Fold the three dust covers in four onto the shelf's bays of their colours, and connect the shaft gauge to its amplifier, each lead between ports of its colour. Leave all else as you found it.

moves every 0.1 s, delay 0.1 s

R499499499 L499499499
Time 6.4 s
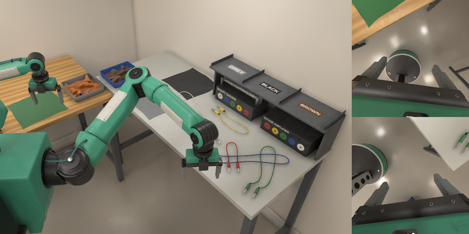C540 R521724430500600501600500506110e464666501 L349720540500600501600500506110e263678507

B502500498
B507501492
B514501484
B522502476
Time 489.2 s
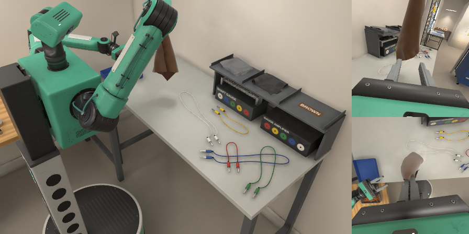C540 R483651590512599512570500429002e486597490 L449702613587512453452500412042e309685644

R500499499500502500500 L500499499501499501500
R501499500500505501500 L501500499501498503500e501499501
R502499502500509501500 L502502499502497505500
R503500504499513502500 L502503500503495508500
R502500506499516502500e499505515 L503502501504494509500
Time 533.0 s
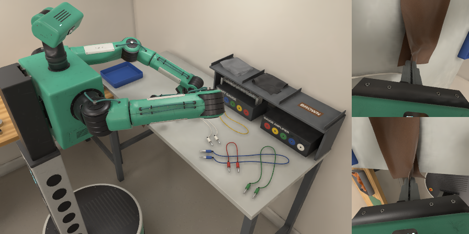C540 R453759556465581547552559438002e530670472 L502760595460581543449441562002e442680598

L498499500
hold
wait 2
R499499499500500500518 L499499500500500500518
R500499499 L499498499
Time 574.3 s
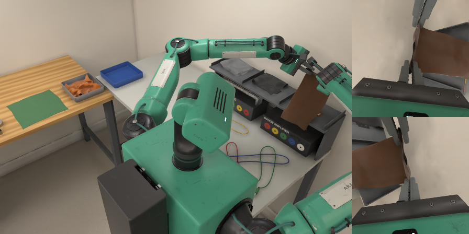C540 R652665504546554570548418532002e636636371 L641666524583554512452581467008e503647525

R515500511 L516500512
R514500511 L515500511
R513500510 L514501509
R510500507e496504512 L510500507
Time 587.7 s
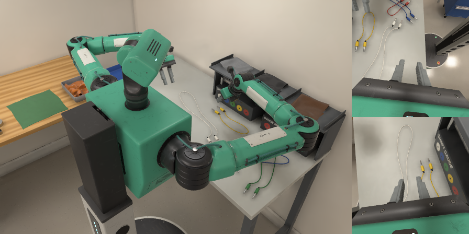C540 R553724552467581549583500556029e605676436 L492710565530581449414500449029e384671581

hold
hold
hold
hold
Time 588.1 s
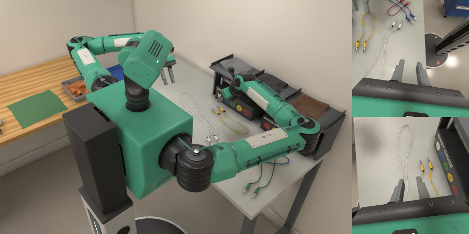C540 R553724552467580549583500556029e605676436 L493710564530581449414500449029e384671580

hold
R501503499
R501509501
R502517503
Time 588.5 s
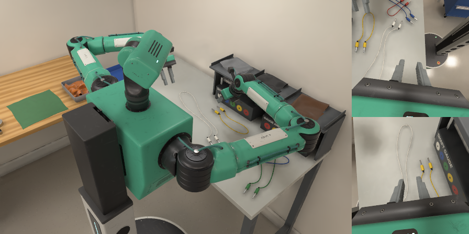C540 R554725552467580549583500556029e605677436 L493709564530581449414500449029e384671580

R503523505
R503527506
R504528507500500499497
R504528509e493513512
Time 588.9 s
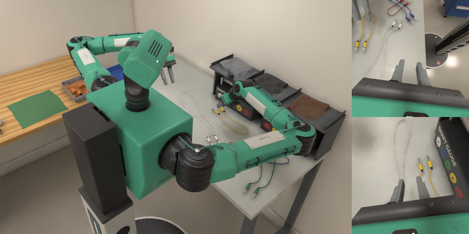C540 R555735555466580549583500556028e604682438 L493710564530581449414500449029e384671580

R503527511501499498500
R502525513502499497500
R502522513502499497500
R501515511
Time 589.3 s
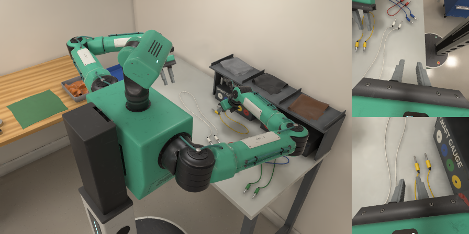C540 R556746560468581549582497558026e601688443 L493710564530581449414500449029e384671580

R501511506501500498500
R500505502
hold
hold
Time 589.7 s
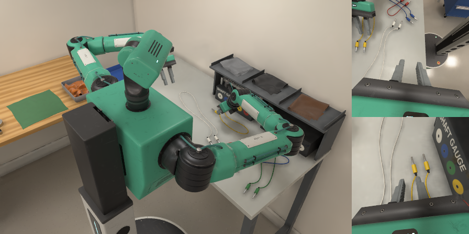C540 R556750563470581550581495558026e599691446 L493710564530581449414500449029e384671580

hold
R500500501
R499502505501499500500
R498506509501498500500
R497508512501498500500
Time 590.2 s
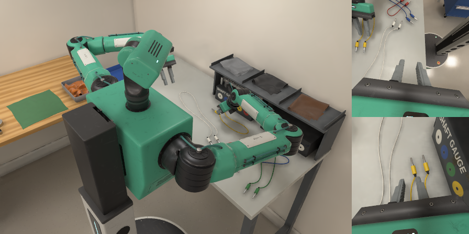C540 R556751565469581551581494559026e598692447 L493710564530581449414500449029e384671580

R497510514500498499500
R497510514501498499500
R497510510
R497510506
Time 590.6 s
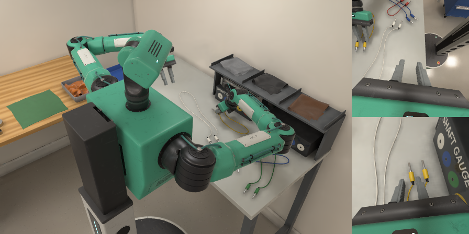C540 R555756571468580550579493561026e594696452 L493710564530581449414500449029e384671580

R498509504500500499500e493503509
R497508503
R498505502
R499503500
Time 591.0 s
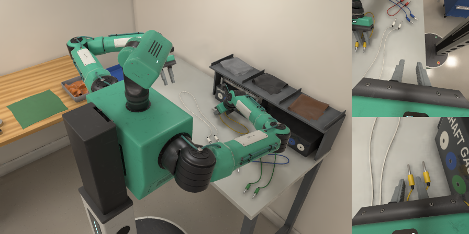C540 R554760573469581550579493561026e591698455 L493710564530581449414500449029e384671580

R500501499
hold
hold
R499499499
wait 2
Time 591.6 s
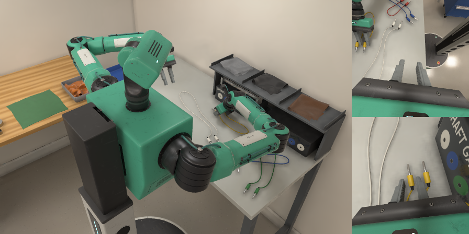C540 R554761574469581550579493561026e591698456 L493710564530581449414500449029e384671580

R499500499500500500496
hold
hold
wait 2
R499501499500500500494
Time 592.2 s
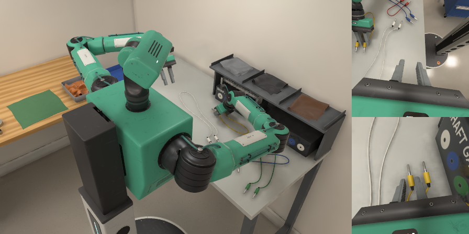C540 R554761574469581550579493561022e591699456 L493710564530581449414500449029e384671580

hold
hold
hold
R500500499500500500484
